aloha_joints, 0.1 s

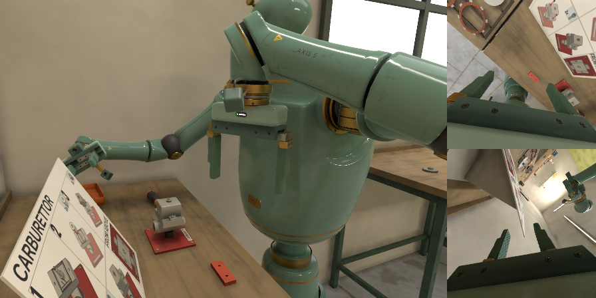R joints 45 29 -24 70 150 -86 -26, 567 -145 212, 13 99 0, -86 12 49, 50. L joints 98 60 -70 131 155 -134 -27, 340 244 282, 0 0 -100, 50 -87 0, 110. Torso joints 370. Base. Camera 601 644 444, -46 -85 -23, -88 47 3
[1.704, 1.051, -1.222, 2.290, 2.705, -2.335, -0.478, 1.00, 0.778, 0.509, -0.425, 1.215, 2.621, -1.508, -0.454, 0.45, 0.370, 0.000, 0.000, 0.000]

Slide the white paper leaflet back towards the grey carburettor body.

[1.706, 1.053, -1.222, 2.294, 2.707, -2.334, -0.476, 1.00, 0.775, 0.511, -0.424, 1.222, 2.620, -1.504, -0.453, 0.45, 0.370, 0.003, 0.000, 0.005]
